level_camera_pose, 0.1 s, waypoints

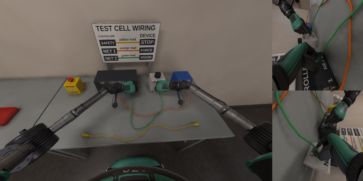R 173 508 484, -2 74 67, -100 1 -3, 3, tips 16 33 124, 16 60 126, 7 44 64, -10 42 57, -22 41 52. L -42 507 469, -2 74 67, -100 2 -5, 4, tips 17 -33 124, 16 -59 125, 7 -45 62, -10 -43 56, -22 -42 51. Base. Head -2 43. Camera 563, 0 74 68, 100 0 0
R543627371498574567400501497003t500500500i500500500m500500500r500500500l500500500 L489627367498574567400502495004t500500500i500500500m500500500r500500500l500500500 B500500500 E500500

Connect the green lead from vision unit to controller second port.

R543627372498574568400501497000t502528488i505472486m500501499r500501499l501501499 L489627368497573568400502494000t501473489i505525488m500500501r500500501 E499499
